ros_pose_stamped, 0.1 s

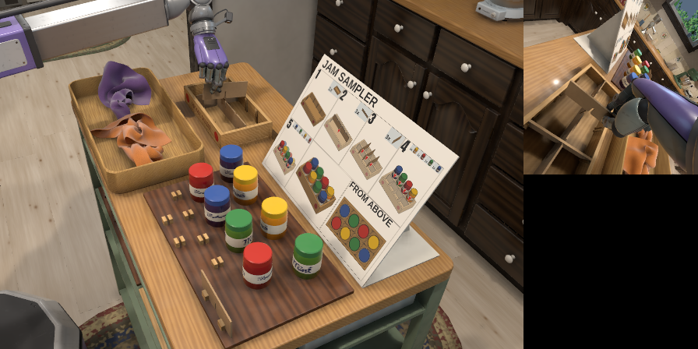R 763 -260 106, -11 3 -99, -28 -96 0, 0, tips 15 39 122, 24 53 121, 5 52 124, -8 28 65, -17 31 57. Base. Camera 14 -1176 769, 55 55 -63, 71 -70 2
pose: {position: {x: 0.7629, y: -0.2600, z: 0.1057}, orientation: {x: -0.988, y: 0.141, z: 0.056, w: 0.008}}
gripper: {position: 0.0000}
thumb: {thumb_x: 0.0149, thumb_y: 0.0393, thumb_z: 0.1219}
index: {index_x: 0.0236, index_y: 0.0533, index_z: 0.1208}
middle: {middle_x: 0.0053, middle_y: 0.0520, middle_z: 0.1236}
ring: {ring_x: -0.0082, ring_y: 0.0284, ring_z: 0.0651}
little: {little_x: -0.0167, little_y: 0.0314, little_z: 0.0566}
base: {forward: 0.0000, left: 0.0000, turn_left: 0.000}

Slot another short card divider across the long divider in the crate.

pose: {position: {x: 0.7618, y: -0.2629, z: 0.1001}, orientation: {x: -0.990, y: 0.133, z: 0.049, w: 0.002}}
thumb: {thumb_x: 0.0169, thumb_y: 0.0531, thumb_z: 0.1160}
index: {index_x: 0.0226, index_y: 0.0486, index_z: 0.1191}
middle: {middle_x: 0.0051, middle_y: 0.0443, middle_z: 0.1200}
ring: {ring_x: -0.0084, ring_y: 0.0284, ring_z: 0.0632}
little: {little_x: -0.0157, little_y: 0.0307, little_z: 0.0582}
base: {forward: 0.0000, left: 0.0001, turn_left: 0.000}
